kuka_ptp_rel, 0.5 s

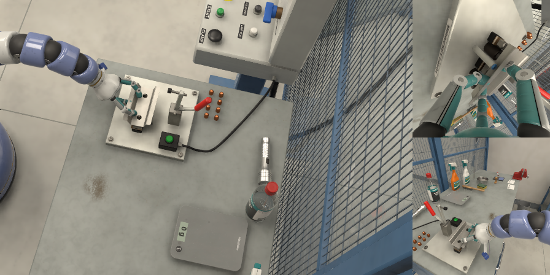R joints -3 8 -29 23 -60 -24 2, 831 70 71, 67 0 -74, 74 -1 67, 42, tips 0 10 133, 32 22 150, -32 22 150. Torso joints 657. Camera 1050 -750 1769, 2 41 -91, 98 19 11

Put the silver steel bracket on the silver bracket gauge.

PTP_REL {A1 -0.03, A2 0.22, A3 -0.04, A4 -0.01, A5 -0.09, A6 -0.71, A7 -0.02}
GRIP(41.9)
